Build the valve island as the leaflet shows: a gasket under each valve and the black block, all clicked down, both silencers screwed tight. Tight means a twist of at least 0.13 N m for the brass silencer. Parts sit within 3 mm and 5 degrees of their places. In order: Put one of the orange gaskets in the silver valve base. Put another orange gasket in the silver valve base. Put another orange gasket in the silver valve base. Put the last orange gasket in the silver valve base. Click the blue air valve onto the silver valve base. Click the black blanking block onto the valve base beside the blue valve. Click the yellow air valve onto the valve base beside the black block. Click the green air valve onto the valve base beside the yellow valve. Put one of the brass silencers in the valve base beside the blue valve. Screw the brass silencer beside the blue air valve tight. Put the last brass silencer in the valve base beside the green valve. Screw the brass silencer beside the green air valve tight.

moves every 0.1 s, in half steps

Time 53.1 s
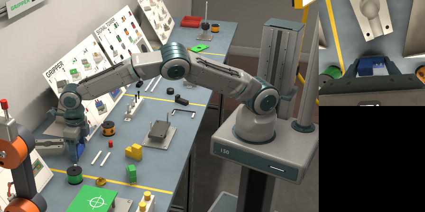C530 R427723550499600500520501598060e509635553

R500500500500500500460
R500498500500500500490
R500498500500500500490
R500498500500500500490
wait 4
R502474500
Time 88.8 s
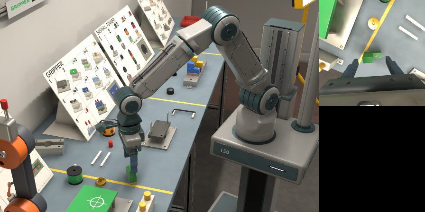C530 R475711519501600499470501595076e543603548

R500566502
R502558502
R500544502
R498524502
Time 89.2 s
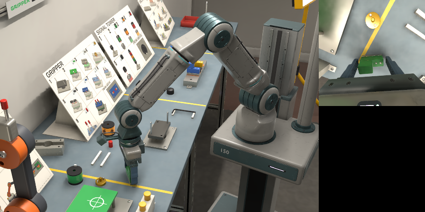C530 R475722519501600499470501595076e538608545

hold
hold
R502500500500500500460
R502500500500500500460
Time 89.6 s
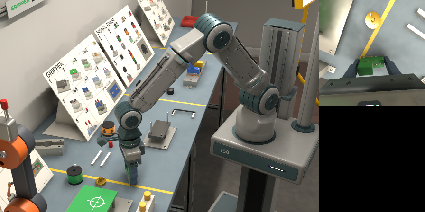C530 R475723519501600499470501595059e538608545

R500500500500500500460
R500500500500500500490
R500500500500500500490
R500500500500500500490
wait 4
R500478500
R500456502500502500500
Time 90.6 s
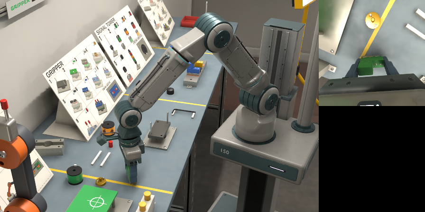C530 R475720519501600499470501595060e538608545

R496432509500514500500
R493422520500532500500
R487430537500552500500
R486448556500568500500
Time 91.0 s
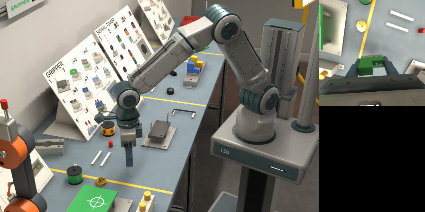C530 R474706524500600499497501600060e544602549

R479472575500576500500
R476486590500578500500
R474494600500578498500
R474494602500578498500
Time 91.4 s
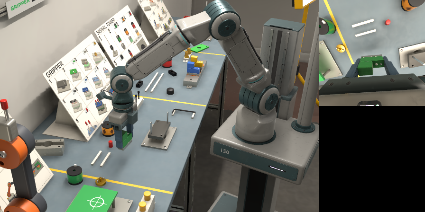C530 R469703543500600498550501587060e544601553

R477492604502578500500
R476492602502576500500
R480494591500570500500
R481498575500560500500
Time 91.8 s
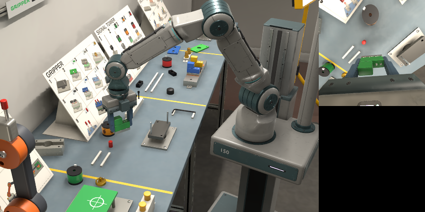C530 R465702562500600499587501550060e541601556

R489500551502542500500
R494500532502522500500
R497500515500508502500
hold
